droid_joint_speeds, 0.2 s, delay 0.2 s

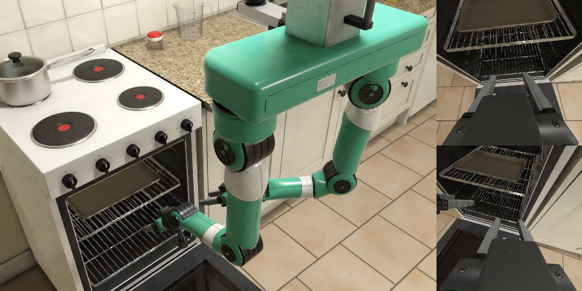R joints -50 -3 88 -41 -44 54, 345 46 626, 77 23 -59, 28 -96 0, 40. L joints 4 -7 88 -1 -34 0, 393 230 582, 71 6 -70, 7 -100 -1, 60. Torso joints 214. Base. Camera -531 674 1643, 64 -49 -59, -61 -79 0

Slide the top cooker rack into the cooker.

[-0.01, 0.00, 0.00, 0.00, 0.00, 0.01, 0.50, 0.00, -0.01, 0.01, 0.00, 0.00, 0.00, 0.25, 0.000, 0.000, 0.000, 0.00]
